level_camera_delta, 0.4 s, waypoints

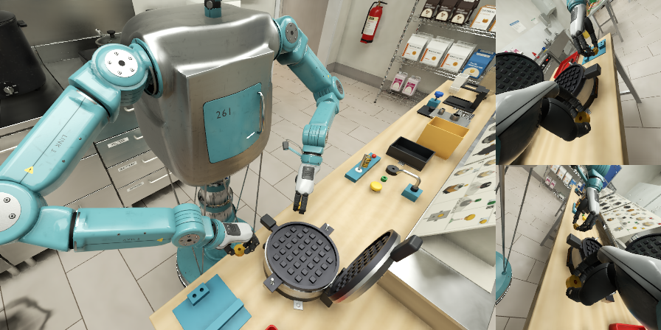R -2 621 345, 6 100 2, 94 -7 34, 22, tips 15 30 124, 21 68 125, 4 66 125. L 184 623 508, -1 100 -7, 20 7 98, 22, tips 16 -29 124, 22 -65 125, 4 -67 125. Base. Camera 1495, 3 67 74, 100 -4 0

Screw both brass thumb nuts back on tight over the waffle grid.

R519459478500444501485t503523492i499482494m501494498 L516456480500452500484t503470488i499520493m501510496
